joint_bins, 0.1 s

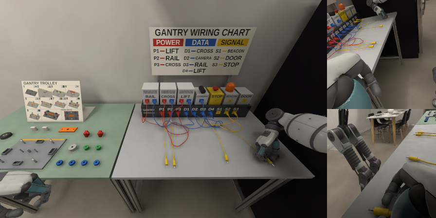R joints 85 63 -80 64 117 -110 -88, 530 -571 4, -59 -12 -80, -19 98 -1, 12, tips 24 36 133, 26 81 136, 8 54 93. L joints 105 115 -96 134 122 -61 -49, 301 409 144, -22 -14 -97, -51 86 -1, 12, tips 24 -35 133, 26 -81 136, 9 -54 93. Torso joints 476. Base. Head 0 37. Camera 205 0 602, 80 0 -60, 0 -100 0

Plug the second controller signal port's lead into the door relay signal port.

128 127 128 125 127 128 126 25 128 128 128 128 128 128 128 128 128 128 128 128 128 128 128 128 26 128 128 128 128 128 128 128 128 128 128 128 128 128 128 128
